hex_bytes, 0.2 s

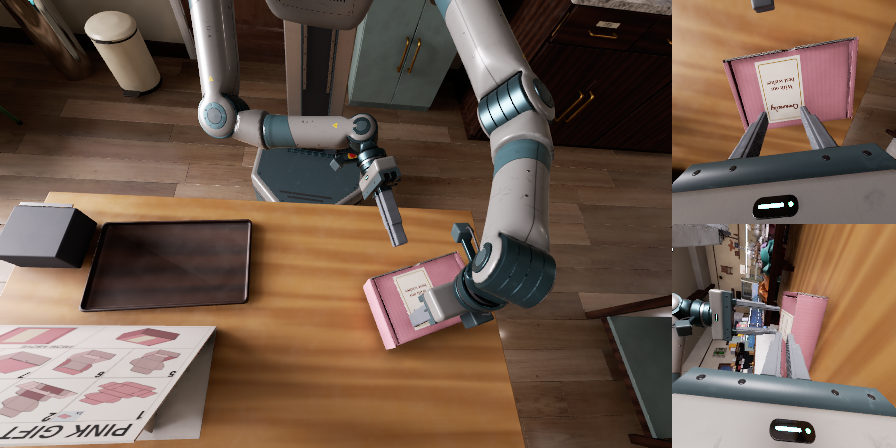R 197 581 252, 31 21 -93, -7 98 20, 9. L 250 585 99, 1 100 -3, 95 0 31, 61. Base. Camera 1482, 10 90 44, 99 -11 0

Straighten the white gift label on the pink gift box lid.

800800800800800800ED181C80680880080080086F800800800
